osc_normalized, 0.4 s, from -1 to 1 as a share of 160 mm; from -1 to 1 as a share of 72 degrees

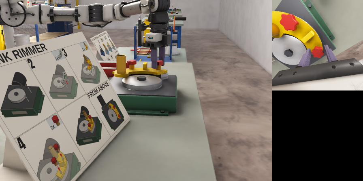R 869 -132 115, 1 1 -100, 44 90 1, 46. Base. Camera 929 -1251 369, -12 94 -31, 99 13 -1

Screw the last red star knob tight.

[-0.002, 0.001, -0.001, -0.003, -0.002, 0.695, 0.17, 0.000, 0.000, 0.000]
